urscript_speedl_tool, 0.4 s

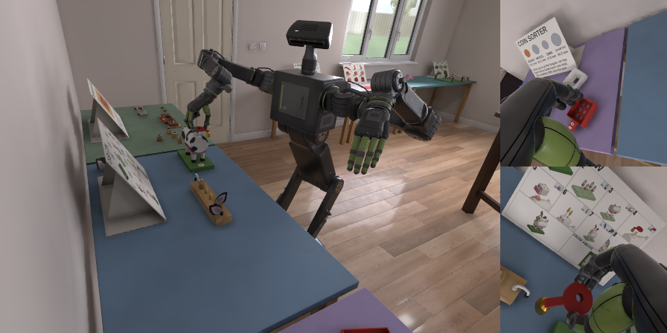R -185 408 1115, 0 100 -1, -87 0 -49, 33, tips 15 22 124, 24 70 125, 6 70 125, -11 42 56, -22 41 51. L 299 319 684, -4 100 -8, 47 9 88, 96, tips 15 12 123, 21 -106 124, 4 -106 125, -13 -107 122, -28 -104 102. Base. Camera 650, 3 46 89, 100 -6 0

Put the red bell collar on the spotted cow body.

speedl(in_tool([-0.152, -0.044, -0.004, 0.01, 0.00, 0.68]), a=5) # right
rq_move(206) # right
set_thumb([0.000, 0.000, 0.000]) # right
set_index([0.000, 0.000, 0.000]) # right
set_middle([0.000, 0.000, 0.000]) # right
set_ring([0.000, 0.000, 0.000]) # right
set_little([0.000, 0.000, 0.000]) # right
speedl(in_tool([0.000, 0.000, 0.000, 0.00, 0.00, 0.00]), a=5) # left
rq_move(0) # left
set_thumb([0.000, 0.000, 0.000]) # left
set_index([0.000, 0.000, 0.000]) # left
set_middle([0.000, 0.000, 0.000]) # left
set_ring([0.000, 0.000, 0.000]) # left
set_little([0.000, 0.000, 0.000]) # left
set_base([0.000, 0.000, 0.000])
